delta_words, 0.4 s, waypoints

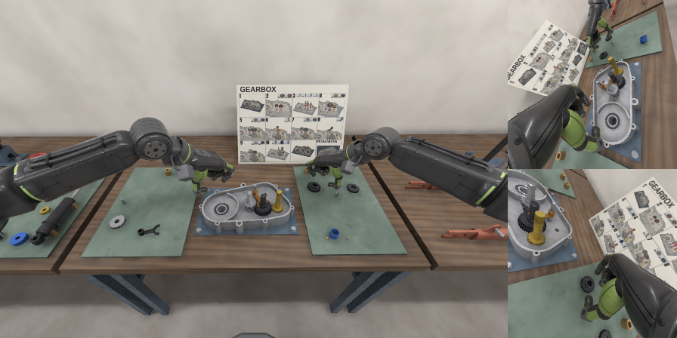R 218 479 450, 2 100 -2, -67 3 74, 30, tips 16 16 107, 16 78 108, 6 44 74, -10 40 66, -22 39 60. L -107 422 376, -1 100 -1, -79 -1 -62, 28, tips 16 -17 107, 16 -76 107, 6 -44 74, -10 -41 66, -22 -39 60. Base. Head 0 43. Camera 546, 0 68 73, 100 0 0

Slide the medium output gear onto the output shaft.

R left 2 down 27 away 32 cw 3 open 1t500500500i500499500m500500500r500500500l500500500 L left 71 down 3 near 3 cw 2 close 1t499500500i500501500m500500499r500500500l500500500 B500500500 E501500
